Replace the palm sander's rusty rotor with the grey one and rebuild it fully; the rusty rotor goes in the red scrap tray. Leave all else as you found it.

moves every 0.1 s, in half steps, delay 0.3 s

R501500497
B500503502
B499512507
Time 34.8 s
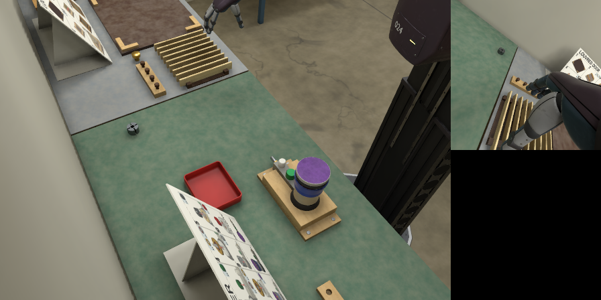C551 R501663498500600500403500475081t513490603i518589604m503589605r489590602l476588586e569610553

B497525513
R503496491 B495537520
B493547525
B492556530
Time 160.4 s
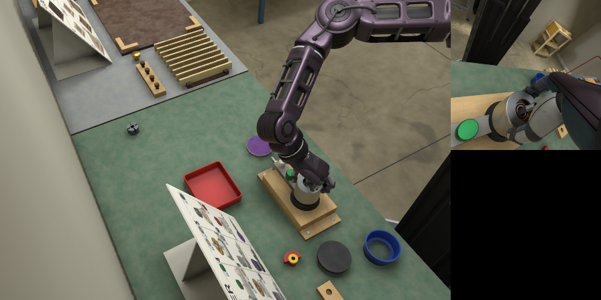C551 R550688377500600500595500468057t513505604i520577608m505573606r492535547l482535543e560615430

Rt496515499m501488498r499501500
hold
hold
R503500497
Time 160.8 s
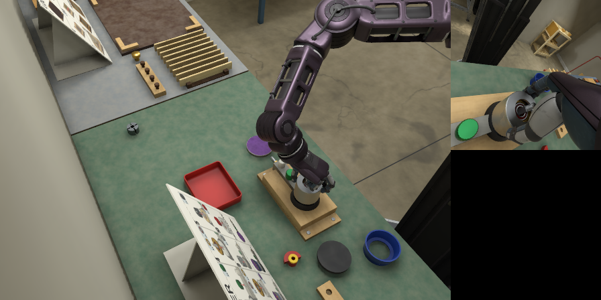C551 R550688377500600500595500468057t513505604i520577608m505573606r492535547l482535543e560615430

R503504497
R504504499
Rt499515499
hold
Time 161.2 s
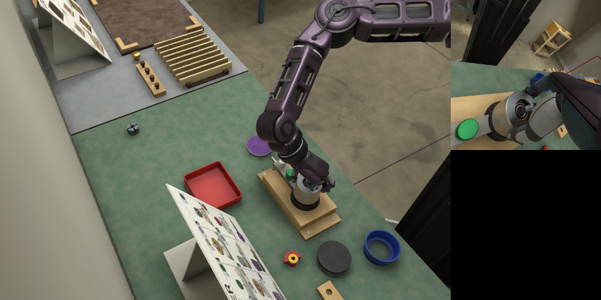C551 R550688377500600500595500468057t512505605i520577608m506573606r491536547l482535543e560615430

hold
Rt499507500i500501500m500494499
Rt499500500i500501500m500499500
Rt500498500i500502500m500502500
R502502499500502500500t500496500m500504500
Rt500488499i500504499m500513499r500500501l500500501
R502500499500510500500t500488499i500508498r500499504l500499503
R502500499503548501500t500493499i500511497r500499503l500499502
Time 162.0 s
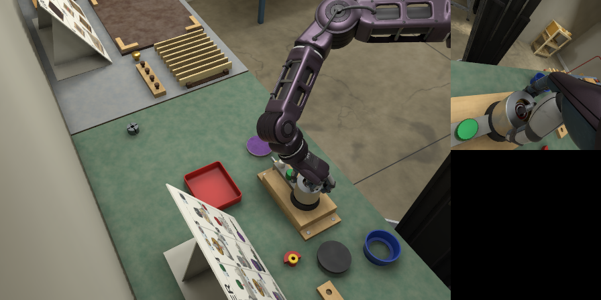C551 R550689377500600500595500468061t513503604i520578607m506575606r491536547l482535543e560616430

R504500499503590501500m499502500r500499505l501498504e517488572
R503498501500618500500t500501500l500500503
R503498503498624501500r500499504e529474590
R503498501498612501500i500498501l500500501
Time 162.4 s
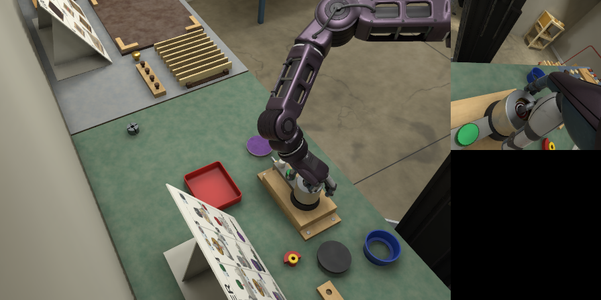C551 R550689376500600501587501451081t513492604i520587605m506587605r491535551l481534546e560616432

R504498499498598501500i500497501
R503498497498584501500t500507501i500495501m500495500l501499502
R503498497498566501500i500495501e494432481
R504498499500546500500i500495500m500495500e491440473
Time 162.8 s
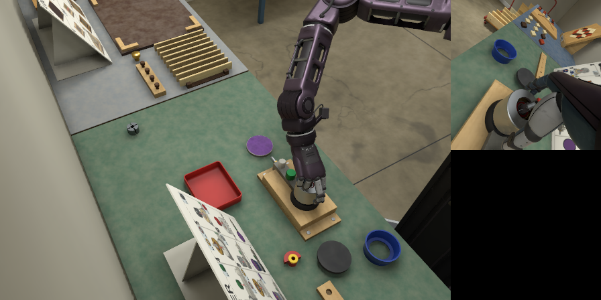C551 R550689377500600501529501404081t513493604i520588605m505587605r491534555l481534549e565611448

R504496499499534498500i500496500m500496500e499474492
R506498498499532498500i500500499m500499500
R504500499500532500500t500506500i500499500m500497500l500500499
R502500499501532502500t500499500i500501500m500499500l501500500
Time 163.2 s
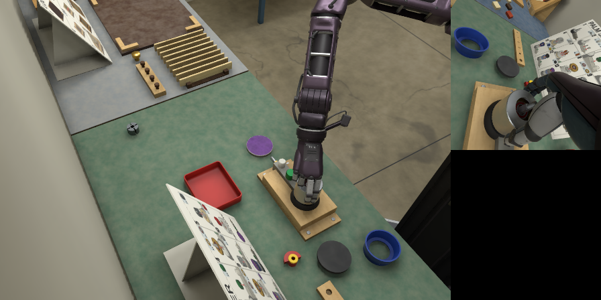C551 R550689377500600501486501401069t513499605i520581606m505581605r491534555l482533550e565600447

R501500497500532500500t500499500i500498500l501500500
R501498497500540500500t500504500i500495500m500495500
R501500497500566500500t500504500
R500500500501588502500t500504500i500495500m500495500
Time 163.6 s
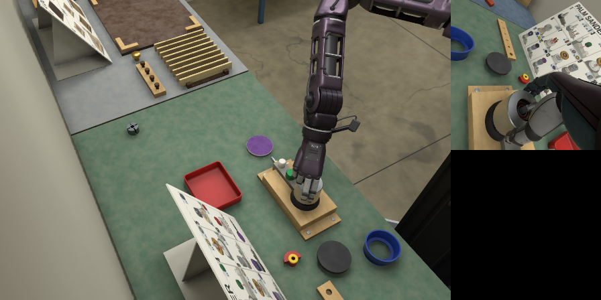C551 R551689377500600500469501405066t513501605i520581605m505579605r491534555l482533550e567606452

R499498498499574503500t500503500i500495500m500499500
Rt500499500i500495500
Rt501504500i500498500m500497500
R502498499500494500500t502513500i499496500m500494499r500500498l500500498
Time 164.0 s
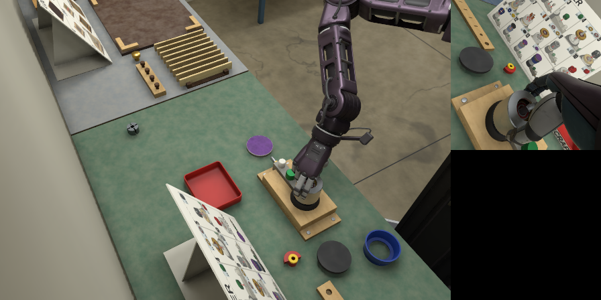C551 R550689377501600501431501427059t512504605i520575605m505575605r491534555l482533550e569615455

R504500501500462500500t502521499i499493500m500491499
R504500501502424499500t502519499r500500497e502464508
R504500499500412500500t500519498i499490500m500490499l501500498
R501500497498430501500r500500498
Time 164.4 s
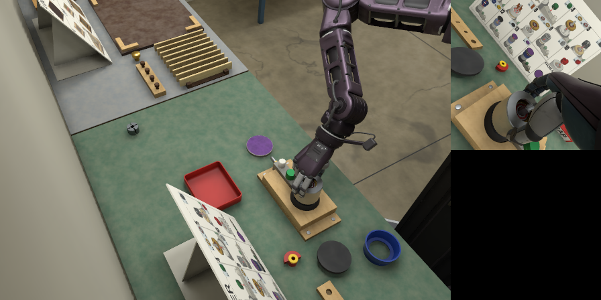C551 R550689377500600500430501428056t513505605i520573605m505574605r491534554l482533548e569617455

R503500497498448501500r500500498l501500498
R502500499500456500500r500500498l500500498
R500500500502460499500e485458465
R497500499503460501500r500501498l500500498
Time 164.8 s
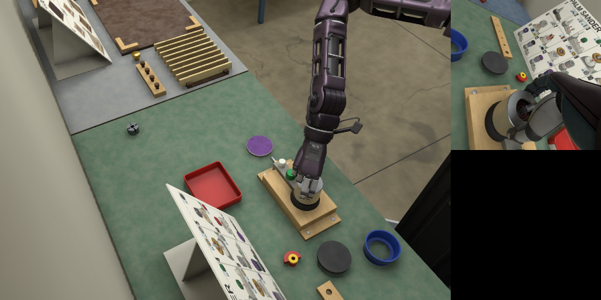C551 R551689377500600500472500404055t512505605i520573605m505573605r491533551l483533546e567608453

R501500497503448501500
R502500499500430500500
R502500499499414498500t500519497i499490499m500490498r500501498l500501499e501568497
R502498499499398498500
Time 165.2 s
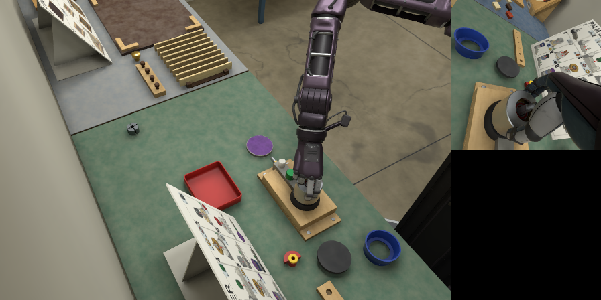C551 R550689377500600501495501400052t514507605i520572605m505572605r492534549l482533544e565603449

R503500497499384498500
R503500497499374498500e469518409
R503498497499376498500m500489498r500501499l500501500
R501496497500410500500
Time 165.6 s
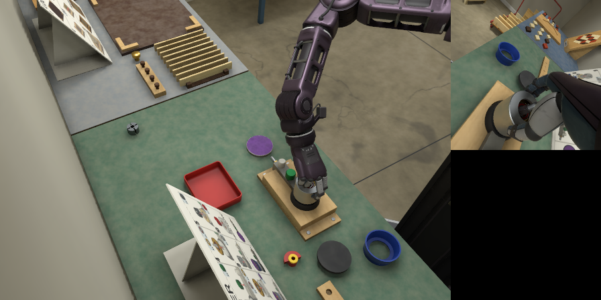C551 R550689377499600500560501420049t514509604i520570605m505571605r492535547l482534543e564616444

R501498497502456499500
Rt498520497i500490499m500489498
hold
hold
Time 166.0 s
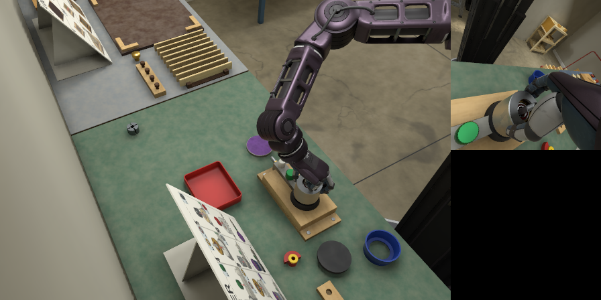C551 R550689377500600499594499467049t516508604i520570605m505570605r492536547l482535543e560618431

hold
hold
hold
R502492499
R501486497501498502500t500522497i498489499
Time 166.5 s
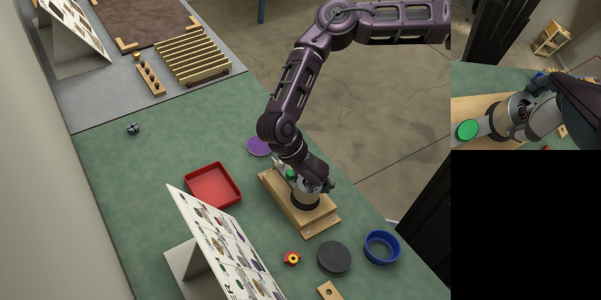C551 R550689377500600500595500467052t515506604i521571605m505571605r492536547l482535543e560618431

R501486497
hold
hold
hold
hold
